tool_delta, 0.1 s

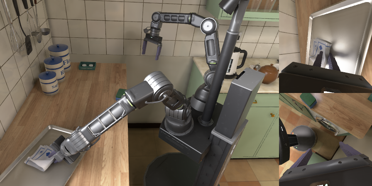R 111 650 1380, -12 99 -12, -74 0 67, 110. L -331 792 600, -59 77 26, 70 64 -31, 23. Camera 824, 3 58 82, 100 -5 0

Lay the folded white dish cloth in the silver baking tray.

R499500501 L500502492500500500507
